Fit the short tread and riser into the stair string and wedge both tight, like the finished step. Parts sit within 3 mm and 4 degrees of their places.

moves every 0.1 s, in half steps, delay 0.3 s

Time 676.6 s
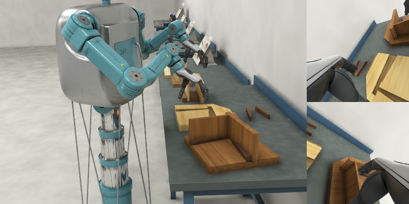C518 R543619630500600500591500458096t515488623i521606624m504606625e480588581 L555603722500600500409500542096t515512623i521394624m504394625e485589774

hold
L503504511500498500500t500494501i500506501m500506500
L507510527500496500500t500489501i500511501m500512500
L510520546500492500500t500489501i500512501m500512500
L515528564500488500500t500488500i500512500m500512500
L518532578500486500500t500495500i500502500m500501500
L520534586500486500500t500485501i500509501m500505500
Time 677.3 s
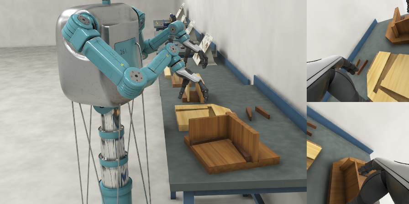C518 R543620630500600500591500458096t515488623i521606624m504606625e480588581 L557605727500600500408500539083t515502624i521405626m504404625e481590773

L520536591500484500500t500497500i500502500m500504500
L522536591502484499500t500490500i500506500
L522534591502484499500t501483498i500510499m500506499
L522532591502484501500t500501500i500499500m500501500
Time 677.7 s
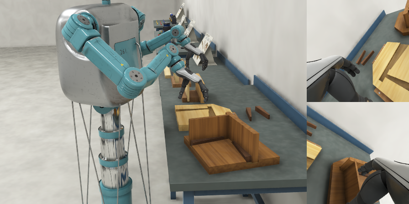C518 R543619630500600500591500458096t515488623i521606624m504606625e480588581 L561613745500600499404500529064t515491625i521413626m504410625e474590772

L520532591500484500500t500508500m500499500
L520530591501484498500i500493500
L520530591502484499500m500499500
L521532589502484501500
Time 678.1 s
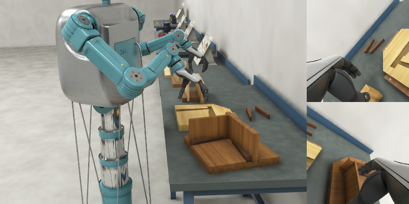C518 R543619630500600500591500458096t515488623i521606624m504606625e480588581 L565620765500600499402500518058t515487625i521415626m504413625e473590773

L522532585502486501500
L520530578502486499500
L516526563502488499500
L512520545501492498500
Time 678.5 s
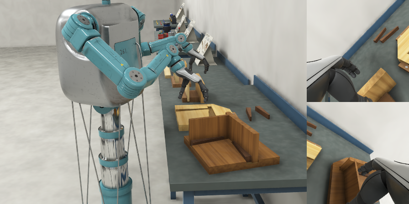C518 R543619630500600500591500458096t515488623i521606624m504606625e480588581 L569626782499600499400499508067t515494625i521412626m504412625e475589773

L508512525
L501506511502498501500
hold
hold
